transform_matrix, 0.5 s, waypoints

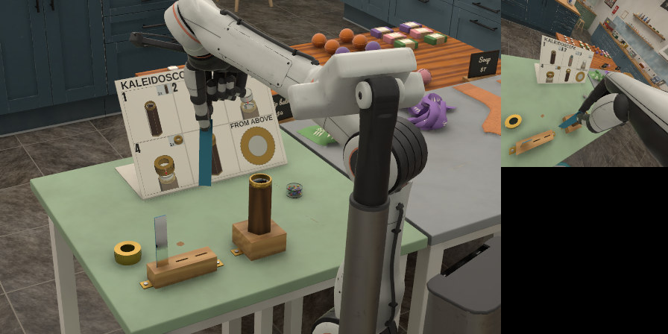R 526 -74 351, 4 -3 -100, 53 -85 4, 0, tips 22 56 176, 24 74 178, 9 64 89, -15 60 80, -31 59 73. Camera -621 920 1043, 63 -62 -47, -69 -72 2
matrix: 0.848 0.528 0.035 0.526 0.529 -0.848 -0.030 -0.074 0.014 0.044 -0.999 0.351; gripper: 0.000; thumb: 0.022 0.056 0.176; index: 0.024 0.074 0.178; middle: 0.009 0.064 0.089; ring: -0.015 0.060 0.080; little: -0.031 0.059 0.073

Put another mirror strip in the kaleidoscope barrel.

matrix: 0.990 0.137 0.015 0.504 0.138 -0.989 -0.048 -0.199 0.009 0.049 -0.999 0.333; thumb: 0.023 0.070 0.171; index: 0.026 0.060 0.173; ring: -0.015 0.061 0.079; little: -0.030 0.059 0.073
